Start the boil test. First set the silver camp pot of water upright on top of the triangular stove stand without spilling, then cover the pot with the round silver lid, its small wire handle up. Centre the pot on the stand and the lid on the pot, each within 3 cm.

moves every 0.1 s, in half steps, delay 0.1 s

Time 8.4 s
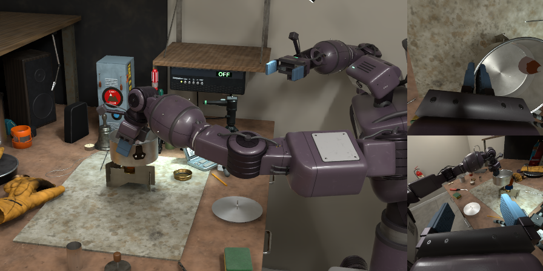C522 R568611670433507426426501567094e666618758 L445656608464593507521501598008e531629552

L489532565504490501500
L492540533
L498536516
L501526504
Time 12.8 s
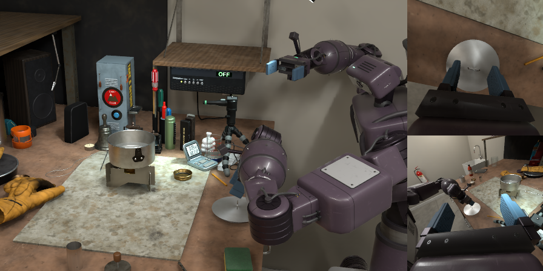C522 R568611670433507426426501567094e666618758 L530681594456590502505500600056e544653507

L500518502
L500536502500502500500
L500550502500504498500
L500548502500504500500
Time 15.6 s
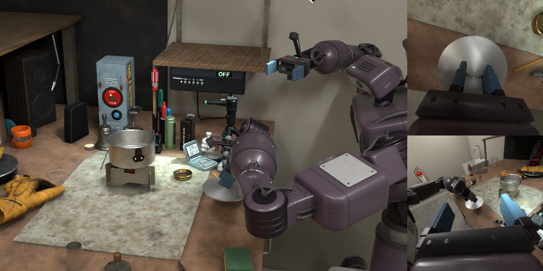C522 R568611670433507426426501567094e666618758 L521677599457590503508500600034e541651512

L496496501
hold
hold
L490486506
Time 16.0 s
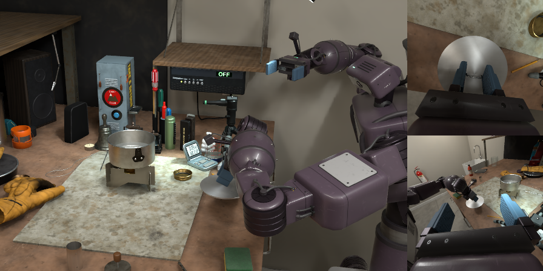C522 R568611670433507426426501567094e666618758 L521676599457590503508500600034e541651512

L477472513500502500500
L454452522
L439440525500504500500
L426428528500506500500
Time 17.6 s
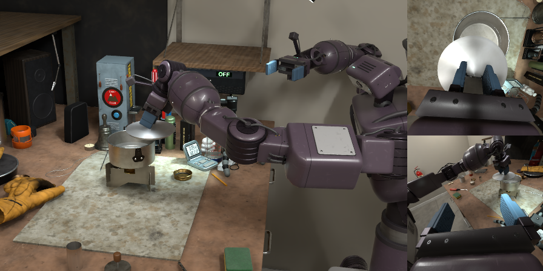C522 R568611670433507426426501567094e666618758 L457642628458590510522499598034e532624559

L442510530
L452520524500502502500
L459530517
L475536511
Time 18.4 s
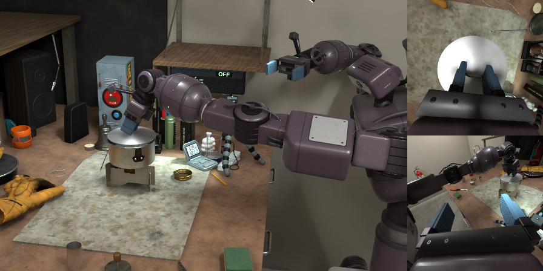C522 R568611670433507426426501567094e666618758 L447652633457590510523500597034e537623579

hold
hold
hold
L500504500498502500529
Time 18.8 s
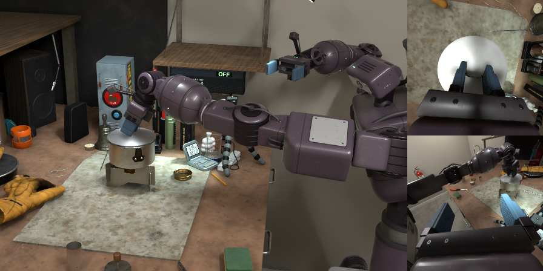C522 R568612670433507426426501567094e666618758 L447652633457590511523499597034e537623579

L500502500
hold
L500500500
hold
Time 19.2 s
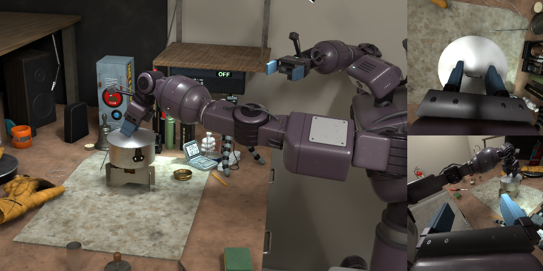C522 R568611670433507426426501567094e666618758 L447652633457590510524500597063e537623579

L502492498
L505484497
L510470492
L523450491
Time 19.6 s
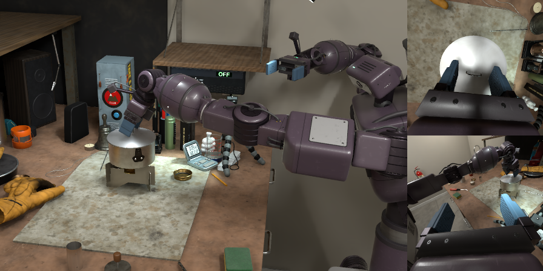C522 R568611670433507426426501567094e666618758 L448649632457590510524500597063e536622577

L537438484
L552442477
L566456470
L572470465
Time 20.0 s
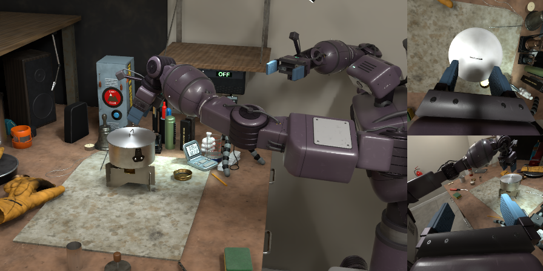C522 R568611670433507426426501567094e666618758 L458637628457590510524500597063e533620561

L572476465
L558484470
L540488478
L521496488
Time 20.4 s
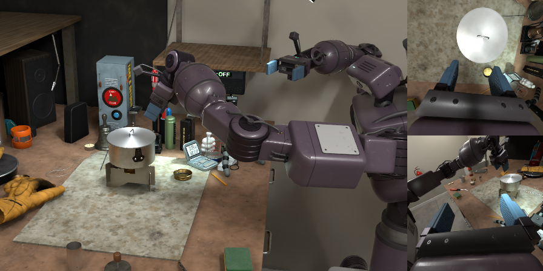C522 R568611670433507426426501567094e666618758 L470633622457590510524500597063e532621548

hold
hold
hold
hold
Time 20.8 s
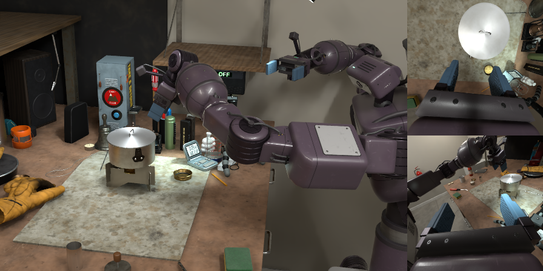C522 R568611670433507426426501567094e666618758 L470633622457590510524500597063e532621547

L500500500
hold
hold
hold
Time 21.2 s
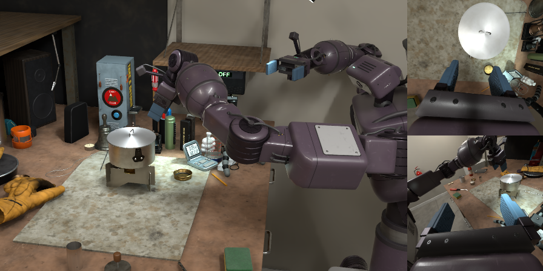C522 R568611670433507426426501567094e666618758 L470633622457590510524500597063e532621547

hold
hold
hold
hold
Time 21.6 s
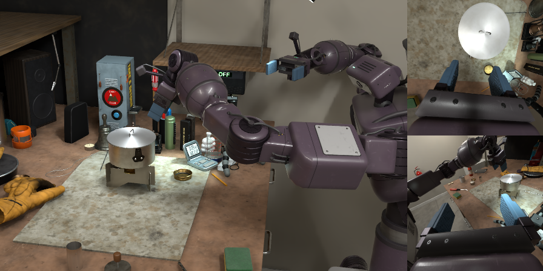C522 R568611670433507426426501567094e666618758 L470633622457590510524500597063e532621547

hold
hold
hold
hold
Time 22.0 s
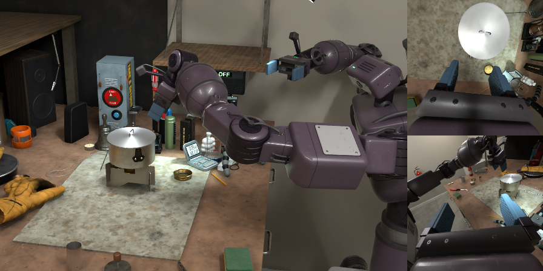C522 R568611670433507426426501567094e666618758 L470633622457590510524500597063e532621547

done
